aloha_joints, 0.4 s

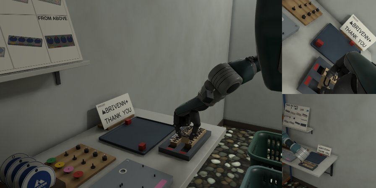R joints -43 69 -5 137 4 -52 67, 305 -262 66, 0 -1 -100, 100 -2 0, 10, tips 15 29 124, 15 63 125, 7 45 63, -10 43 56, -22 42 51. Torso joints 781. Base. Camera 87 390 412, 49 -83 -29, -87 -50 -3
[-0.755, 1.206, -0.089, 2.392, 0.077, -0.905, 1.164, 0.10, 0.015, 0.029, 0.124, 0.015, 0.063, 0.125, 0.007, 0.045, 0.063, -0.010, 0.043, 0.056, -0.022, 0.042, 0.051, 0.781, 0.000, 0.000, 0.000]

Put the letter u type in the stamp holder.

[-0.711, 1.092, -0.155, 2.364, -0.003, -0.965, 1.170, 0.00, 0.015, 0.038, 0.121, 0.016, 0.054, 0.122, 0.007, 0.045, 0.063, -0.010, 0.042, 0.056, -0.022, 0.042, 0.050, 0.781, 0.000, 0.000, 0.000]
